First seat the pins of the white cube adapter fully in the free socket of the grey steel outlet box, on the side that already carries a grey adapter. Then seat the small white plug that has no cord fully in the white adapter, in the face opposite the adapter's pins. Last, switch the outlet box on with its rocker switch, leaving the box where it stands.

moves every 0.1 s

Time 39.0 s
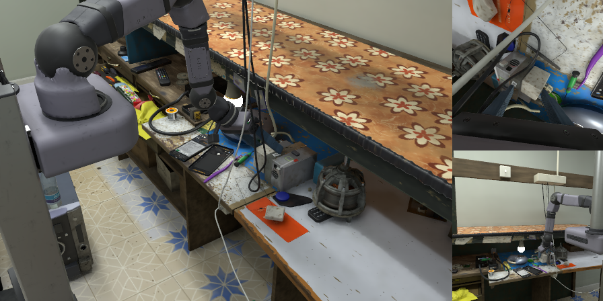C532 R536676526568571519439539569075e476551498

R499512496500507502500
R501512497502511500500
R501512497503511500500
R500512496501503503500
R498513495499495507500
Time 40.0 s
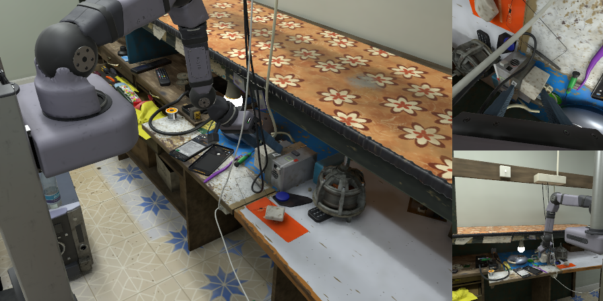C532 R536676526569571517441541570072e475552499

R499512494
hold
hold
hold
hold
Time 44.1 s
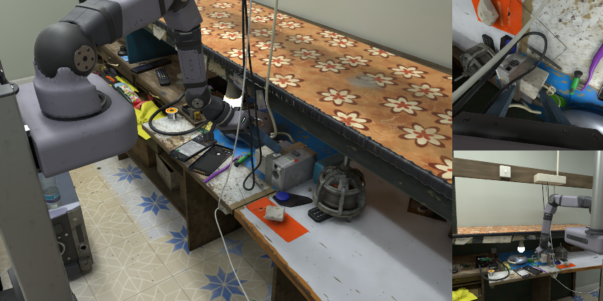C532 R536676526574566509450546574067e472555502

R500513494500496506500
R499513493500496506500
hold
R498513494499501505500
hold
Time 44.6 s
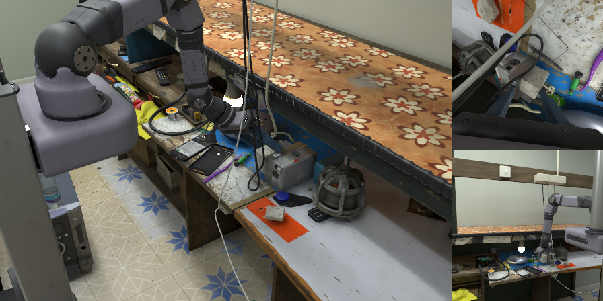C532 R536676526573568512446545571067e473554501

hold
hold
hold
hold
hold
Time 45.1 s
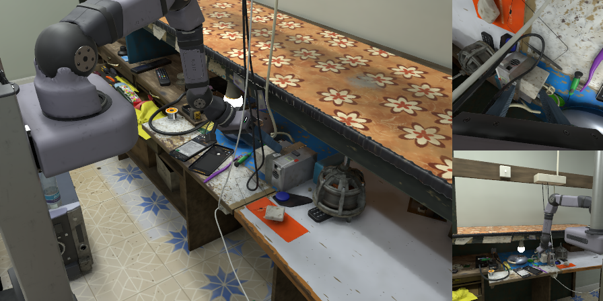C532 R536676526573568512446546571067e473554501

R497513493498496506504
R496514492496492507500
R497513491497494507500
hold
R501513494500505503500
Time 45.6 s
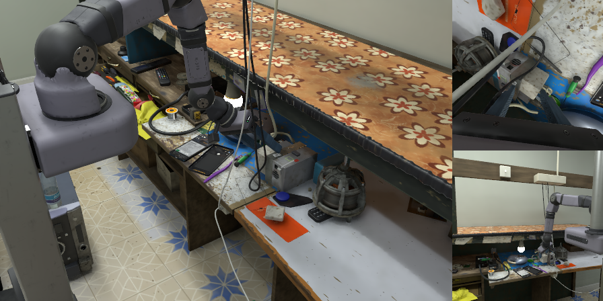C532 R536676525569570516439546565067e475552499

R502513495502510501500
R503513495503511500500
R504513495503508501500
R501513494500500505500
R499514493498493508500
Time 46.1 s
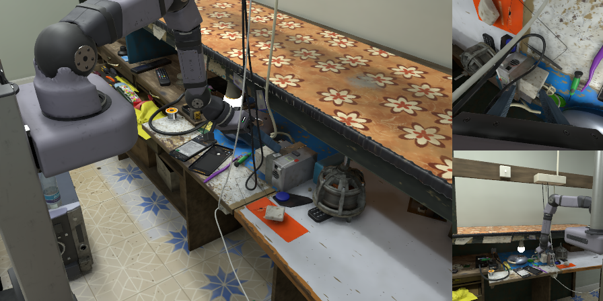C532 R536676526573567510448547571065e473554502

R498514492498493508500
R498514492498496506500
R500514493499501504500
R501514493501505502500
hold
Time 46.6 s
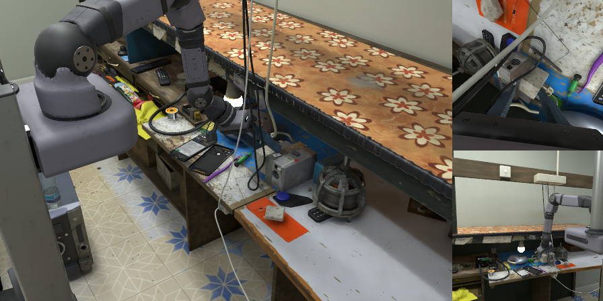C532 R536676525572569513443546568065e474553501

R501514494
R501514494500502504500
hold
hold
hold
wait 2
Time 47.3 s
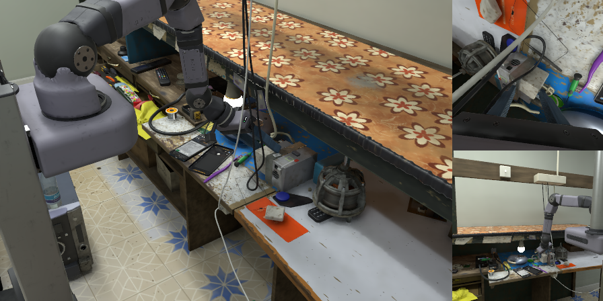C532 R536676525572568512445547569065e473554501

R500506498500501502514
R498499501500500501512
R496492503
R490487501501500500500
R478490496501502502500
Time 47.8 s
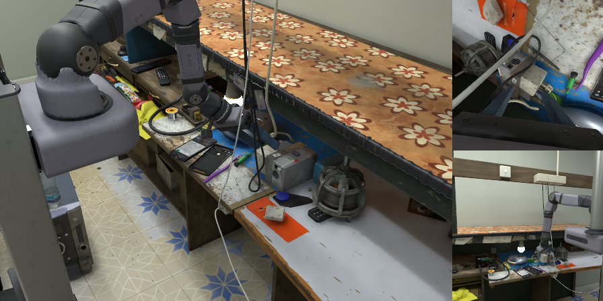C532 R532673525572568512445547569077e471551502

R468494494501503504500
R458494492502504505500
R450494488504506506500
R447494484506508506500
R448495480507510507500
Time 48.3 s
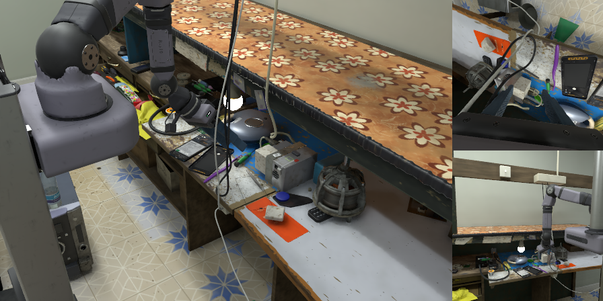C532 R507669519566574510449535578077e459541505

R452497473506510508500
R457500466505509509500
R468503457502509510500
R480505450501510510500
R498507447501512510500
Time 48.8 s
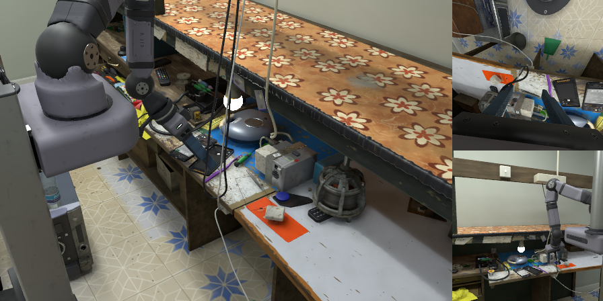C532 R490669497555584504460522589077e453533504

R514509447501514509500
R527511451503517506500
R535510456504521503500
R542509464505523500500
R547510472506523496500
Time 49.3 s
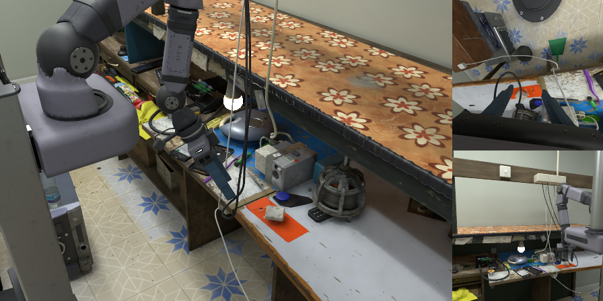C532 R507674474548587492493513599077e478535489

R551513483507522492500
R552514492508521490500
R541512498506516491500
R528508501504510493500
R514504502503505496500
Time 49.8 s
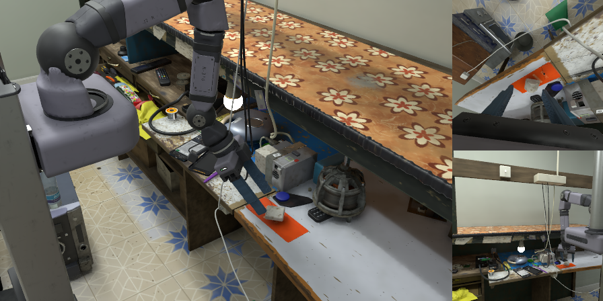C532 R528680471556581486524500597077e489545482

R505501501
hold
hold
hold
hold
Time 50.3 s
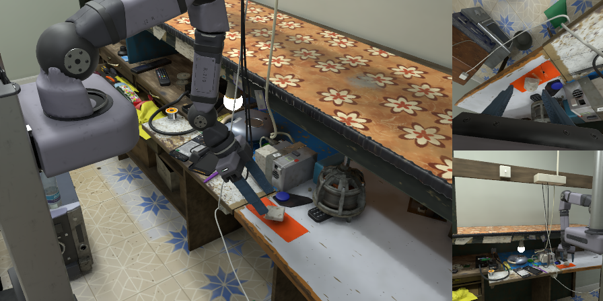C532 R529681471557581486524500597077e490546482

hold
hold
hold
hold
hold
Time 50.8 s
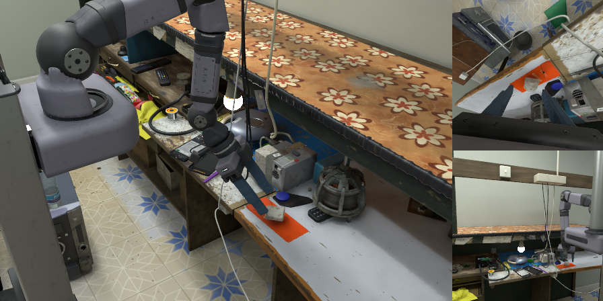C532 R528681471557581486524500597077e490546482

hold
hold
hold
hold
R509513502499500499495
R517526504
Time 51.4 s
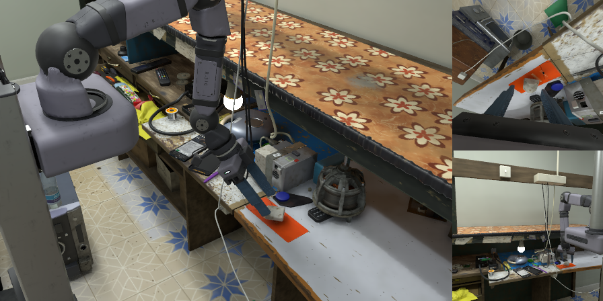C532 R531684471557581485524500597072e490548482

R519527503
R516521500
R508512499
hold
hold
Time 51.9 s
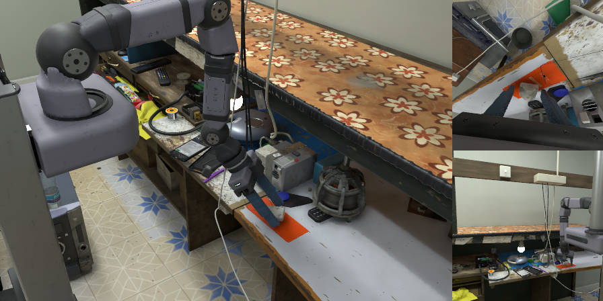C532 R536692471557581485524500597072e494558481

R500499500500500500460
R500500500500500500460
R500500500500500500460
R500500500500500500490
R500500500500500500490
R500500500500500500490
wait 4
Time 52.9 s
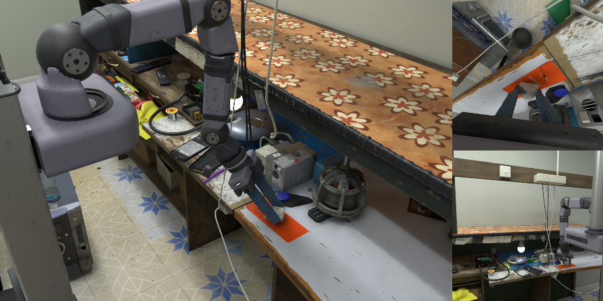C532 R536692471557581485524500597045e494558481

R500499500500494500500
R501498500500488500500
R501498500500481500500
R500499501500476500500
R500499501500473500500
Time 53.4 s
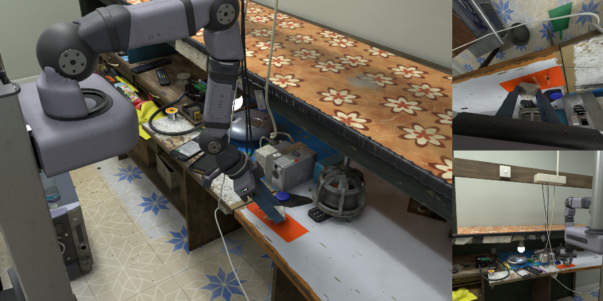C532 R536691472559581504492501600045e498557473

R500499501500472500500
R499500500501472500500
R499500500501472500500
R500500501500472500500
R500501501500474500500
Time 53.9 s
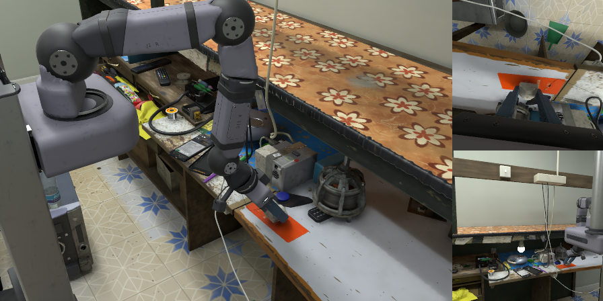C532 R536691473549581533443500582045e504557451

R499502500500477500500
R498502500500480500500
R499501500500488500500
R500500500500496500540
R500500500500500500540
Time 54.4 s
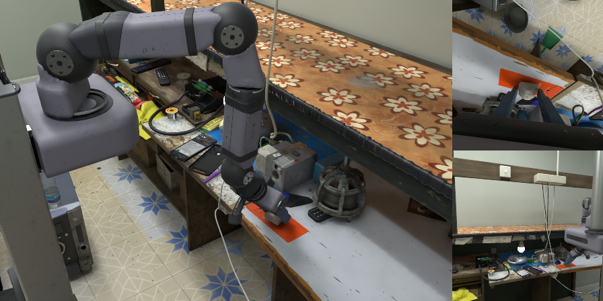C532 R536692473540581544426500567068e505558441

R500500500500500500536
hold
hold
hold
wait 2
R501500501501506498500
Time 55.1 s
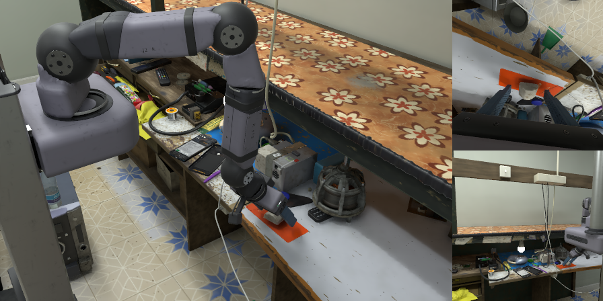C532 R536692473540581544426500567088e505558441

R501500502503513496500
R501500502503518494500
R502500501503521492500
R502500500504522491500
R502500499504523491500
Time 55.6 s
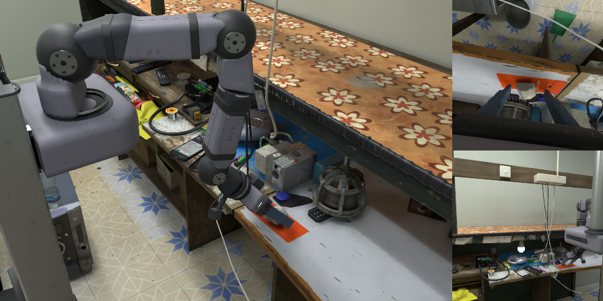C532 R537692473562572531452503588088e505565453

R501499499504523492500
R500499499504523492500
R500500499504523491500
R500500499504522492500
R500499499502514495500
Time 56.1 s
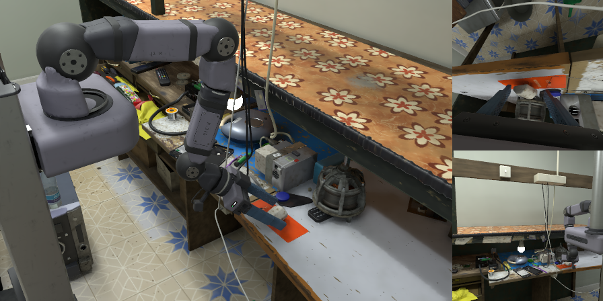C532 R537692472580560506493500600088e497575477

hold
hold
R500501500500500500500
hold
R500500501
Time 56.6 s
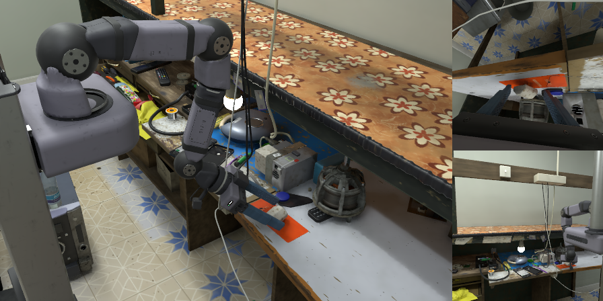C532 R537692472581558502497500600088e495576480

hold
hold
R501499497500499500500
R501498495501498500500
hold
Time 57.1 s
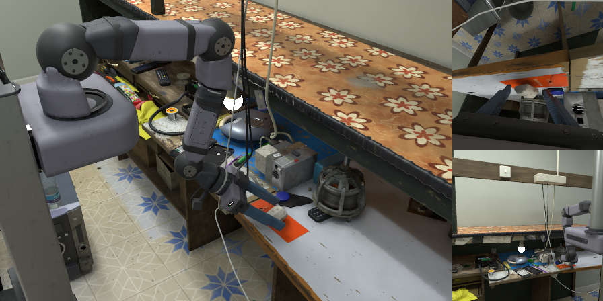C532 R537691471581558503496500600088e496575478

R500499498
hold
R500500500500500500460
R501500500500500500460
R501500500500500500460
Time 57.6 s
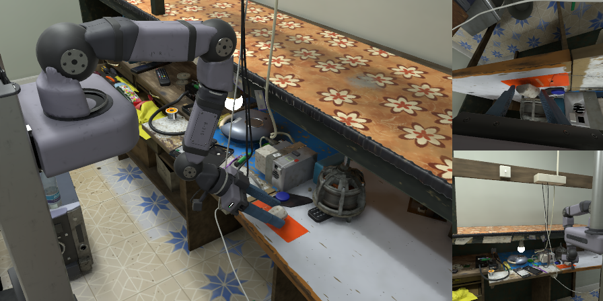C532 R537691470581558504495500600066e497575477

R500500501500500500490
R500500501500500500490
R500500500500500500490
hold
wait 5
R498494500
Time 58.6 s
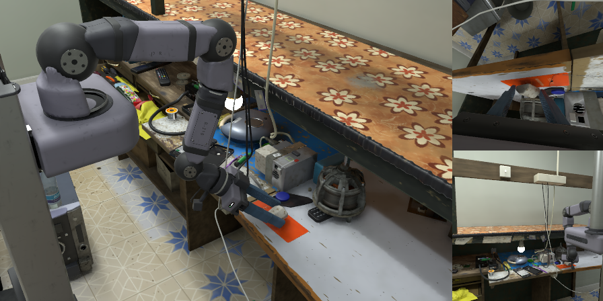C532 R537691470581558504496500600065e497575477

R495488500499499501500
R485483499496498507500
R473479498493497513500
R460475499491494517500
R450473503490491519500
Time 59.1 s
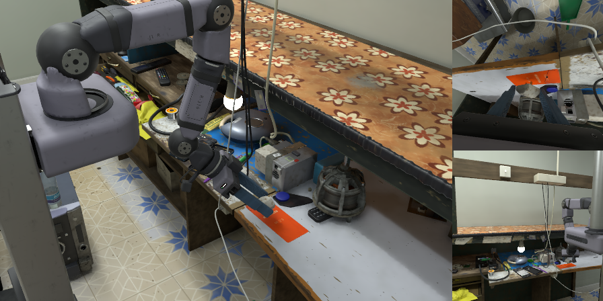C532 R526681470570572502489507599065e494556479

R445476509489486518500
R444480516487482516500
R449485525485477511500
R455490533483472505500
R464494537482470500500
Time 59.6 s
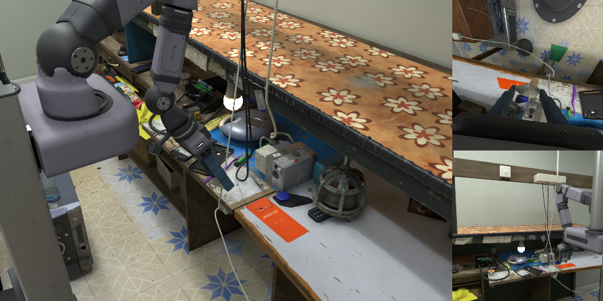C532 R499671481550586503451526583065e474534492

R473496538483470496500
R480498539484470492500
R486499539483471490500
R492500541482473488500
R497502543481475486500
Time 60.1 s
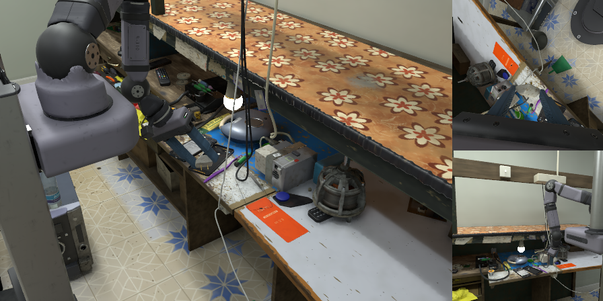C532 R489669500559581505425553538065e448537507

R505504545480477484500
R513506547479481484500
R520508546479486486500
R526509543478489489500
R534511539478492492500
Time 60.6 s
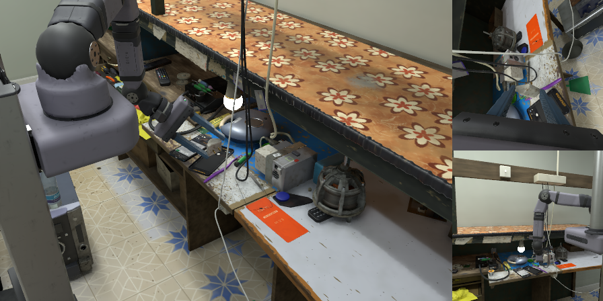C532 R497673527578562498439577482065e439554514

R542513534480494494500
R548515528485496496500
R549515522490498498500
R540511514495499499500
R526507508
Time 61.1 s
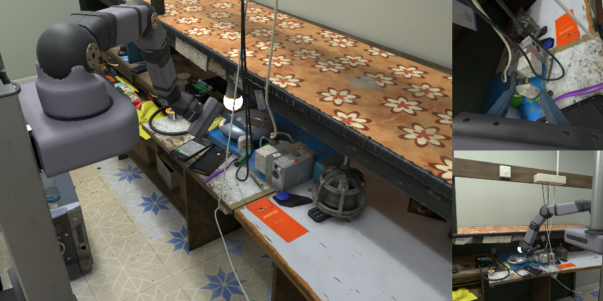C532 R520681540582556486444572460065e451575513

R513503504500499499500
hold
hold
hold
hold
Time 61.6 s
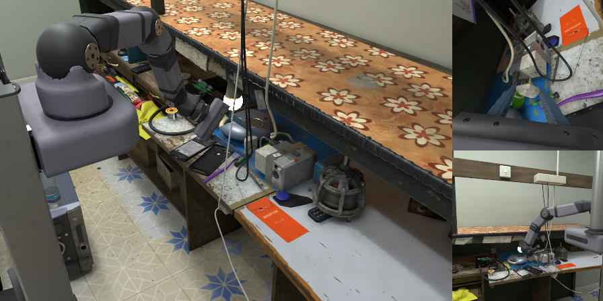C532 R523682541582555487445573459065e453578513

R505503493501500500500
R510506486
R511508485501501500500
R509508488
R505505493
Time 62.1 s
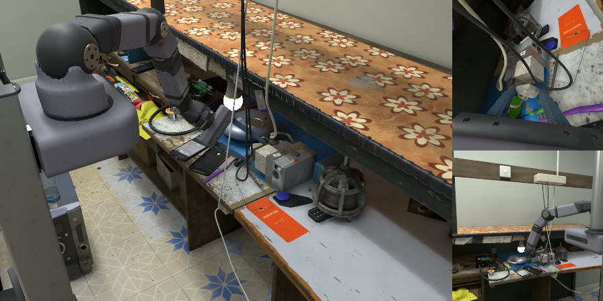C532 R528686535582555487444573461065e456578511

hold
hold
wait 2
R500500498500499501500
R501501497
R501501497
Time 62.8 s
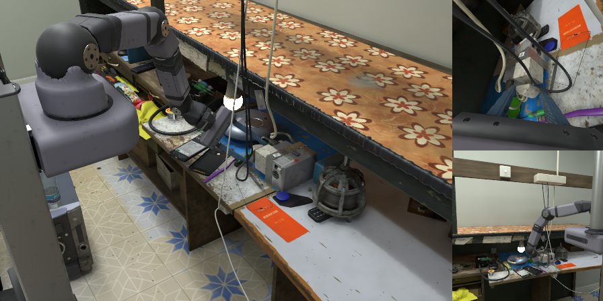C532 R528686534582556487444573460065e457577511

R501500498
R502499498
R502500498
R501500497500498500500
R500500497500496500500
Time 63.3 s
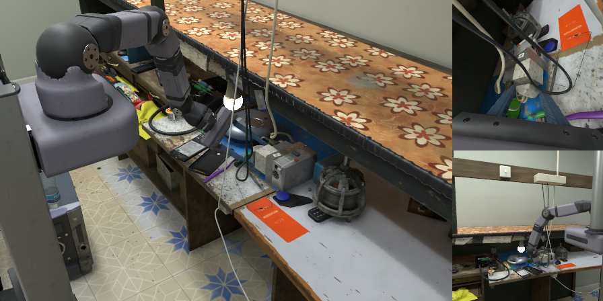C532 R528686533582556489445573459065e458577511

R500500497500495500500
R500500497499496500500
R502500498499501500500
R503500498500506500500
R503500498500509499500
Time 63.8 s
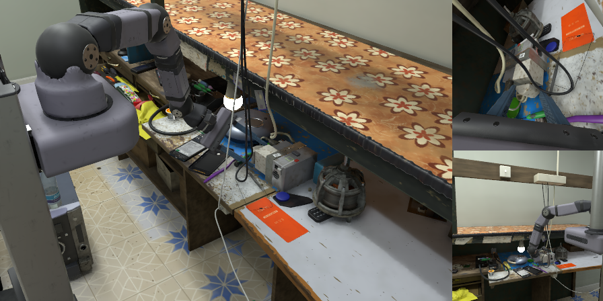C532 R528686533582556490445573459065e458576511

R503500498500508499500
R502500498500502500500
R501500497500495500500
R500500497499491500500
R501500497499492500500
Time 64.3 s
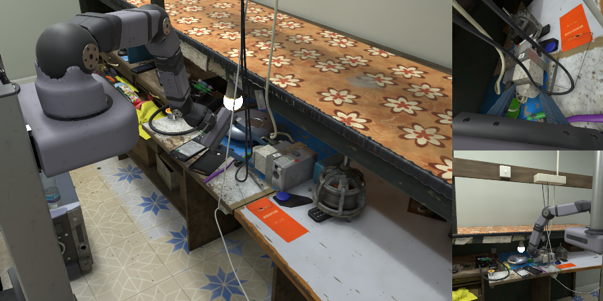C532 R528686533582556491446573458065e458576511

R502500498500500500500
R503500498500507500500
R504500498500509499500
R503500498500508499500
R502500498500501500500
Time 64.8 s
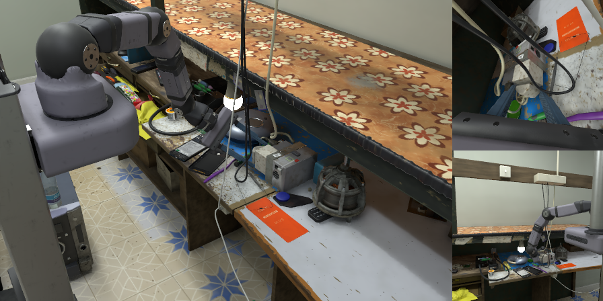C532 R529686533581556484443573462065e458578511

R500500498500494500500
R500500498499491500500
R500500498499493500500
R501500499500500500500
R502500500500507500500
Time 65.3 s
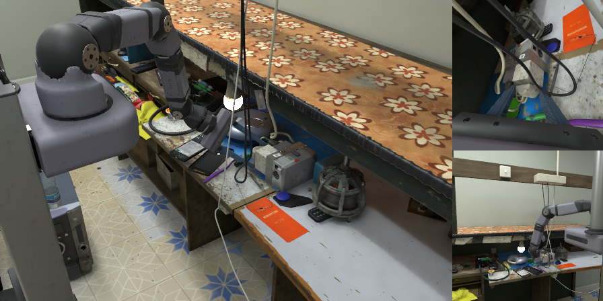C532 R529686532582556492446573457065e459575511

R501500500500506500500
R500500500500502500500
hold
hold
hold
